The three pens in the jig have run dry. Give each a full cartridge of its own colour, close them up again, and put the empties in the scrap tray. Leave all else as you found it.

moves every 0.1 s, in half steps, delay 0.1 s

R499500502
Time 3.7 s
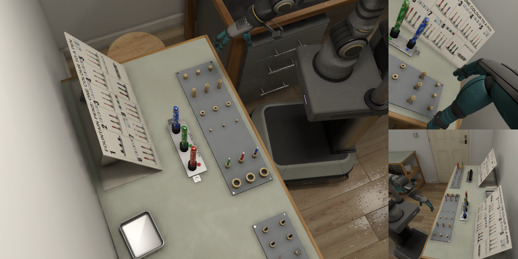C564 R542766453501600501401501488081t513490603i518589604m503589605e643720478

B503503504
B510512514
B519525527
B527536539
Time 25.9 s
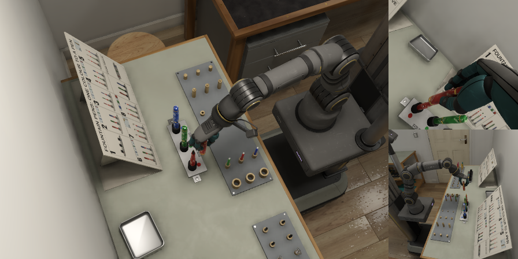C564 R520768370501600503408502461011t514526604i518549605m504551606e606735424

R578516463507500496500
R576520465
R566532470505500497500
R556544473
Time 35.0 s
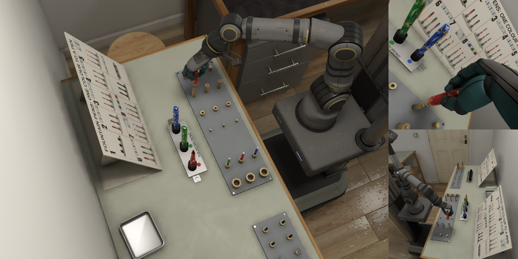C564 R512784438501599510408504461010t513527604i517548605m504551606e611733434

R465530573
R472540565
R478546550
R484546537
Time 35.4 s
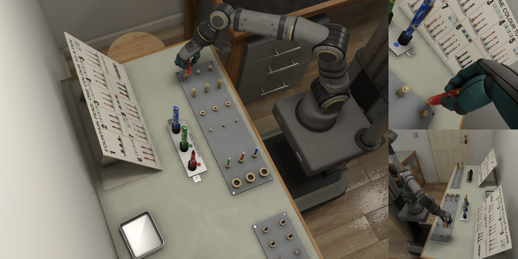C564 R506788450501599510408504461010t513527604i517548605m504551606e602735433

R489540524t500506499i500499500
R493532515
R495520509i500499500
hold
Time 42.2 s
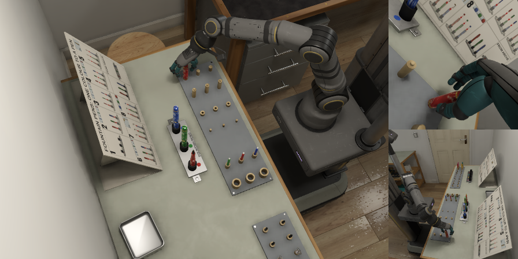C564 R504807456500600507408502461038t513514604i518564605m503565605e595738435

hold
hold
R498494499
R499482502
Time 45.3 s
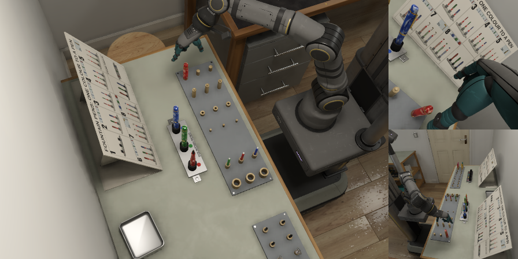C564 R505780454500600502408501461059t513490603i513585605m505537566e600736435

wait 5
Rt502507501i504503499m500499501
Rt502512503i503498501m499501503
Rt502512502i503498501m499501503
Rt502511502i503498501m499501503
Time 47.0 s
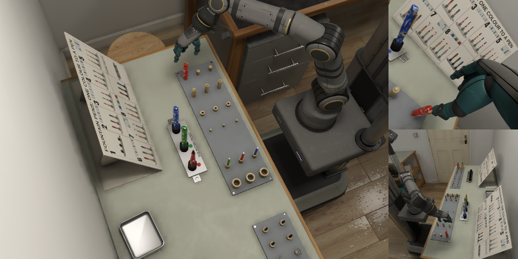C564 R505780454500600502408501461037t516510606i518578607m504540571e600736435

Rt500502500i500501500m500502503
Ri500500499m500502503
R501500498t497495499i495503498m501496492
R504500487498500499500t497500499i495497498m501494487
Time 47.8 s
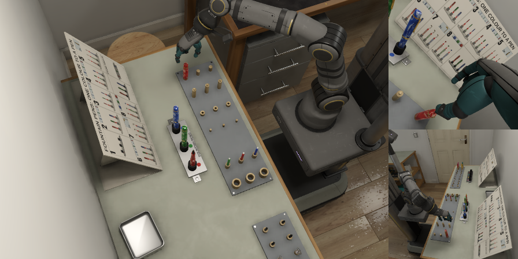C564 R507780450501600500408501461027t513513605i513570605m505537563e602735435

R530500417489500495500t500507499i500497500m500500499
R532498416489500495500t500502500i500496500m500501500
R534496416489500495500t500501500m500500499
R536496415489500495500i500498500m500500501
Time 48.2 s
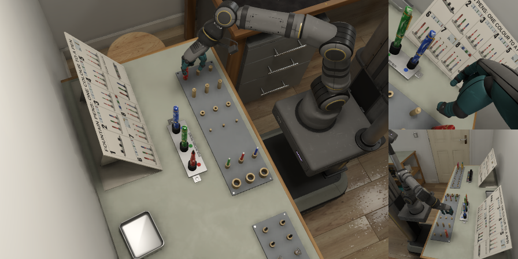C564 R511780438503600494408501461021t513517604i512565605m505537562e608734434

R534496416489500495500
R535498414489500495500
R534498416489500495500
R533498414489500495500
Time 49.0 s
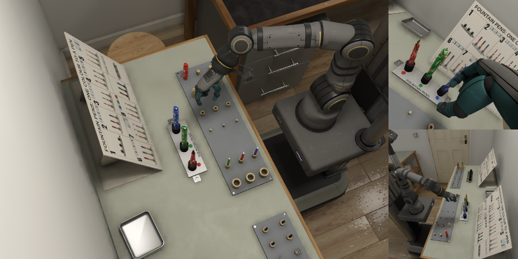C564 R522779410508598483408501461020t513517604i513563605m505537563e619732435

R514498414
R502500411494500498500
R491502412
R481502413
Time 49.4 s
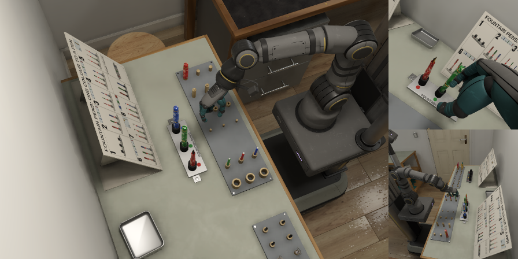C564 R525778396510597479408501460021t513517604i513563605m505537563e620732434

R471502416
R461504421
R453508429
R450510445
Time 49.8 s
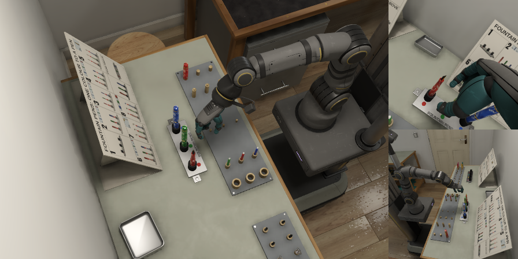C564 R522779383510597478408501461021t513517604i513563605m505537563e614733430

R453508461
R461506476
R469504486
hold
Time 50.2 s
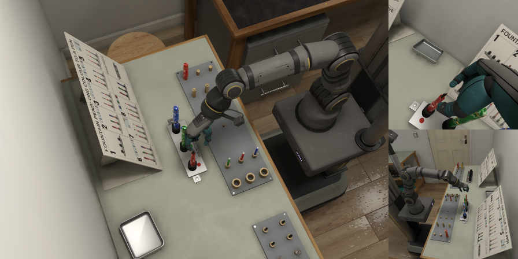C564 R514780375510597478408501460021t513517604i513563605m505537563e606735426

hold
hold
hold
R498506501t500502500i500497500
R498514501t500503499i500496499m500500499
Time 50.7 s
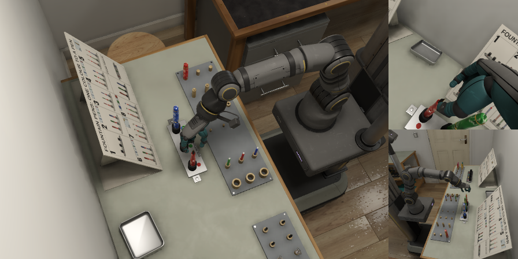C564 R512780374510597478408501461021t513517604i513563605m505537563e604735425

R498524501t500502500i500498500
R496534501t500503500i500497500
R496540499t500506499i501494499m500500498
R496542499t500501500i500499500m500500501
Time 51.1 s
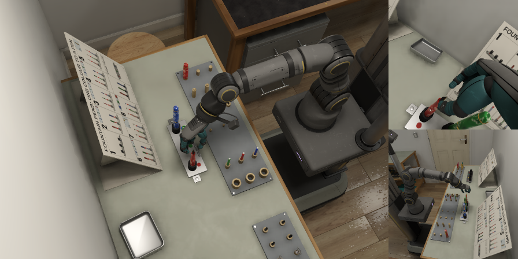C564 R512783374510597478408501461016t513519604i513560605m505537562e603735425

R498540499t500498500i500502500m500500501
R498534501
R499526502
R499518502
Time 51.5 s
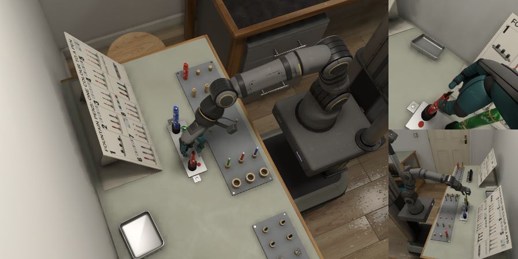C564 R511790374510597478408501460015t513520604i513559605m505536562e603736424

hold
hold
R498502499
hold
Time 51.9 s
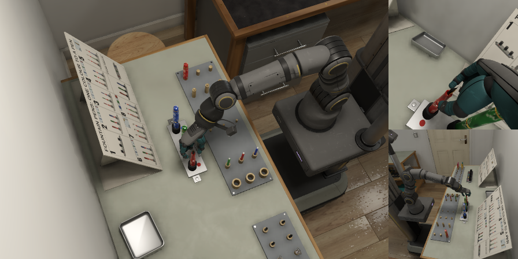C564 R511792374510597478408500461016t513519604i513560605m505537562e602736424

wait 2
R501502502t500502500i500498500
R503504503t500504500i500496500
hold
Rt500504500i500496500
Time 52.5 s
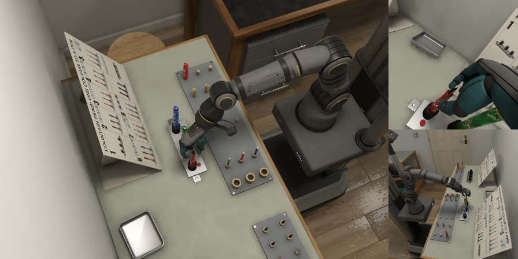C564 R512793374510597478408500461014t513521604i513558605m505537562e602736424

R500502500i500496500
Rt500503500i500496500
Rt500503500i500496500
Rt500503500i500496500
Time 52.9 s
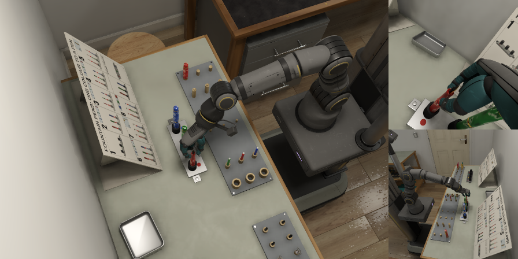C564 R512793374510597478408500461008t513524604i513553605m505537562e603736424

Rt499503500i500496500
Rt500503500i501495500
R499500502t500503500i500501500
Rt500501500i500499499
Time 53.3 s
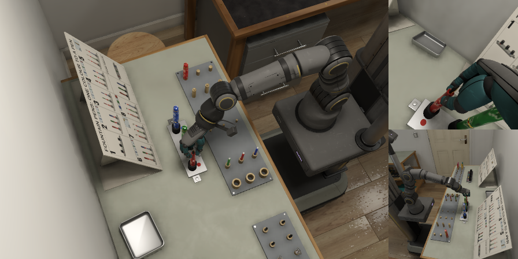C564 R512793374510597478408500461003t513528604i513550606m505537562e602736424

Rt500505499i501492498m500500499
Rt501510496i502486495m500500497
Rt501515494i503482493
Rt501514495m500500497
Rm500500497
hold
Rt501514495m500500497
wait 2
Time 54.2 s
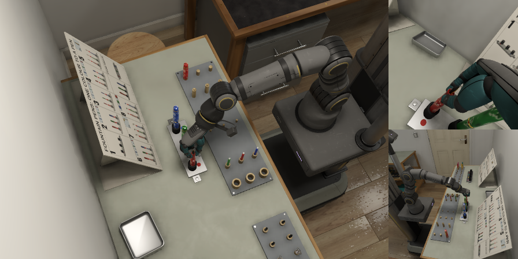C564 R512793374510597478408500461000t513530604i513548605m506537556e602736424

R499498502m500500498
R499496502
R499494502
Rm500501498
R499492502
hold
R499492502
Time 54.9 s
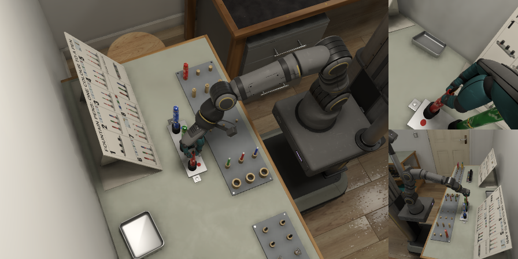C564 R512793374510597478408501461001t513529604i513548605m506538553e602736424

R499490502
hold
R499488502
hold
R501488504
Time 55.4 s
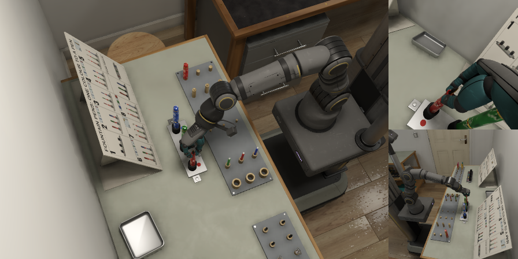C564 R512792374510597478408501461001t513529604i514548605m506538553e603736424

hold
hold
hold
R499498502
hold
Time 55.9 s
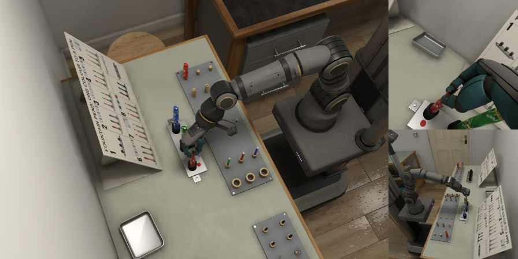C564 R512792374510597478408501460000t513530604i514547605m506538553e603736424

hold
hold
R499498502
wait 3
Rt502514495i502487495
Rt501507498i501493498
Rt500499500i500500499
Ri500501500
Rt500499500i500501500
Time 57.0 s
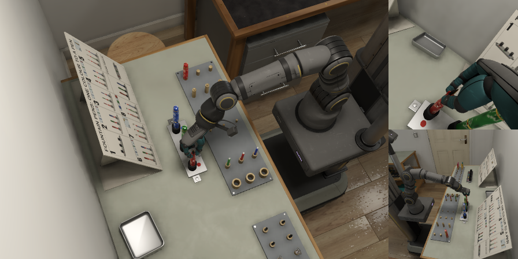C564 R512792374510597478408500461003t512528604i514549605m506538553e603736424

Rt500498500i500501500
Rt500497500i500502500
Rt500496500i500503500
Rt500498500
Ri499503500m500499504
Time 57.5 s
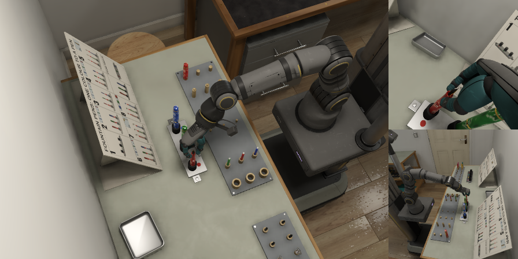C564 R512792374510597478408500461008t512525604i514552605m506538552e603736424

Rm500500505
R499504502t500499500i499502500m500499507
R498508506
R498512508t501499500m500500502
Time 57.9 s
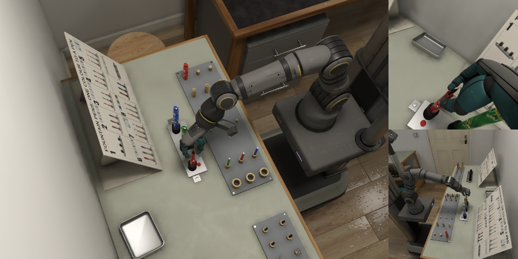C564 R512792374510597478408500461009t512524604i513555605m506537559e603736424

R497516510m500500502
R498514508
hold
R498504501m500500502
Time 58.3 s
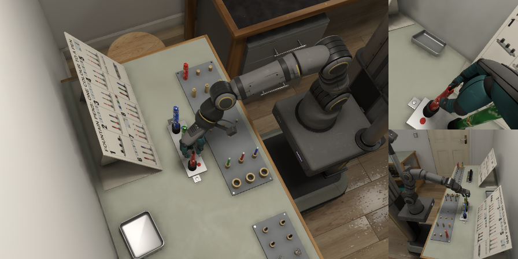C564 R512794375510597478408501460010t513523604i513555606m506536561e602736424

hold
hold
hold
R501496498
R499494496
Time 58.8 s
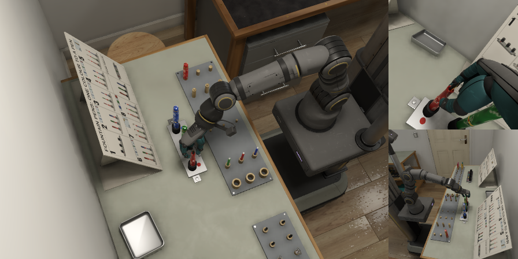C564 R511794375510597478408501461010t513523604i513555606m506536563e602736424

hold
R499496498
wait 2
Rt500502500i501496500
Rt500504500i501494500
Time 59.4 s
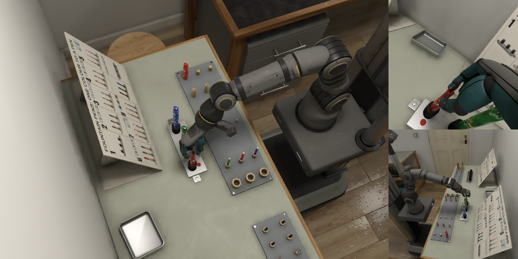C564 R511794374510597478408500461010t513523604i513555606m506536563e602736424

hold
Rt499503501i500494500
Rt499503500i500494500
Rt500504500i500499500
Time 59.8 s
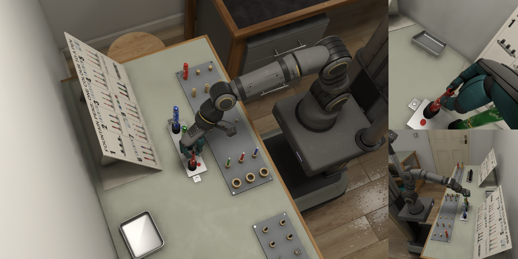C564 R511794374510597478408500461004t513527604i513550606m506536563e602736424

Rt501512496i502487495m500500499
Rt503524490i505475487m500500497
Rt504532482i507467479
Rt504531483m500500497
Rt504532483i507468480m500500497
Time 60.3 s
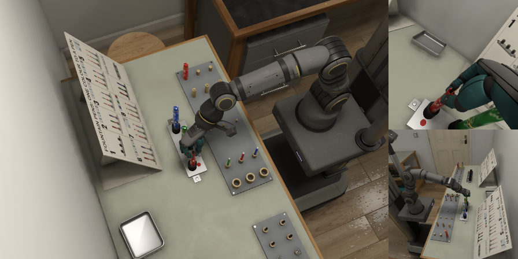C564 R511794374510597478408500461000t513529604i514547605m506537560e602736424

hold
Rm500500497
hold
hold
R498498508m500500498
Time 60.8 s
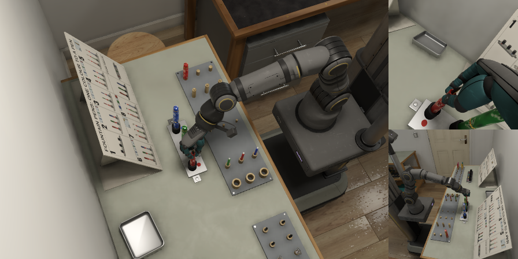C564 R512794374510597478408501460000t512530604i514546605m506537556e602736424

R498496508
R498494508
R496492505t506531483m500501498
R496490505
R498490506
R498488506500500500500
R498486508
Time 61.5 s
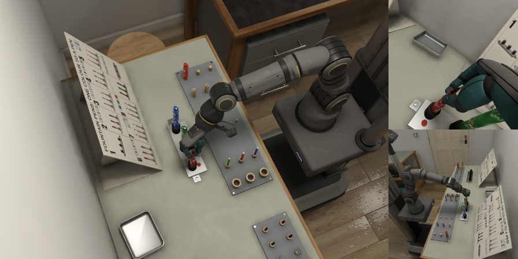C564 R512793374511597478408501460000t512530604i514546605m506538553e602736424

R498484508
R495486511t500525485i505475483
Rt498521488
hold
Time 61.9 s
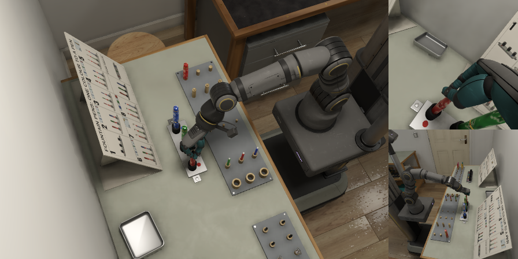C564 R512792373511597478408501460000t520540601i515538603m506538553e602736424

R499500504500500500500t493496503i499504502m499499510
Rt492497503
R499504504
Rt496510496i501493497m500500501
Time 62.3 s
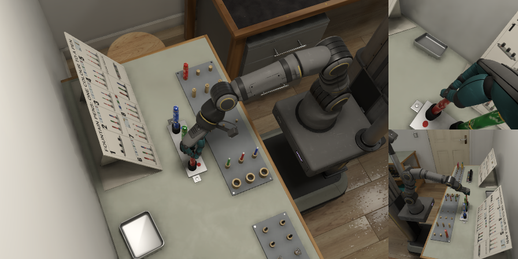C564 R513792373511597478408501460000t518535604i515540604m505536560e602736424

Rt499523488i504480489m500500498
R498500501t501532481i506472481m500500497
hold
Rt498526484m500500497
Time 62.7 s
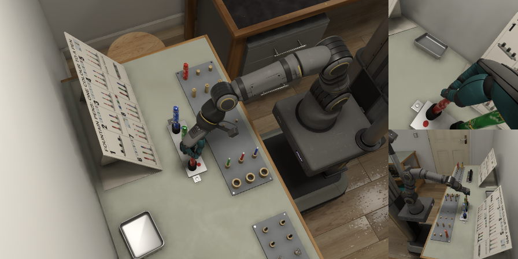C564 R513792373511597478408501460000t520539602i515539604m505536560e603736424

Rt497525484
Rm501500497
hold
Rt495519487i505481486m500500498
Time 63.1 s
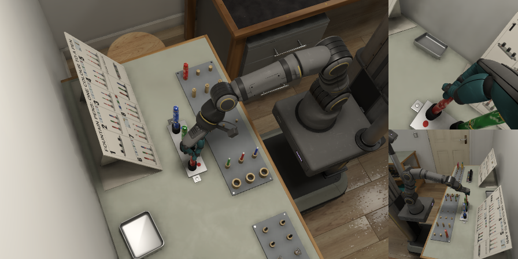C564 R513792373511597478408501460000t523545600i516533601m505536557e603736424

Ri504481486m500500498
Rt496518488
Rt496511494i503488492m500501500
Rt492492502i499507501m500500504
Rt489476505i497524504m500500505
Rt489474505i497527505m500500505
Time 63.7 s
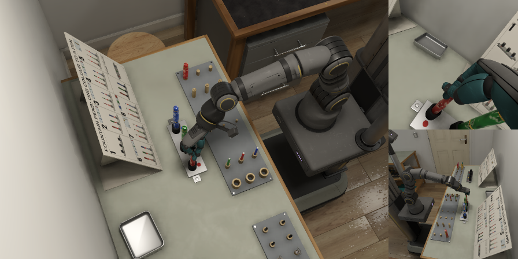C564 R513792373511597478408501460000t524544600i516534601m505537555e603736424

Rm500501504
Ri498520504m500500503
Rm500500504
Ri500501500m500500502
